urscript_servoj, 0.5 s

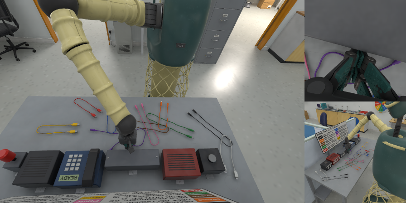R joints 115 37 28 101 -73 -43 46, 731 -304 864, 0 0 -100, 0 -100 0, 0. Torso joints 735. Base. Camera 1024 -234 1593, -64 7 -77, 3 100 6
servoj([2.0148, 0.6410, 0.4921, 1.7676, -1.2720, -0.7544, 0.8022])
rq_move(255)
set_torso([0.735])
set_base([0.000, 0.000, 0.0000])

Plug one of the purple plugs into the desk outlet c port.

servoj([2.0558, 0.6716, 0.4297, 1.7864, -1.2510, -0.7366, 0.9635])
rq_move(203)
set_base([0.000, 0.000, 0.0001])
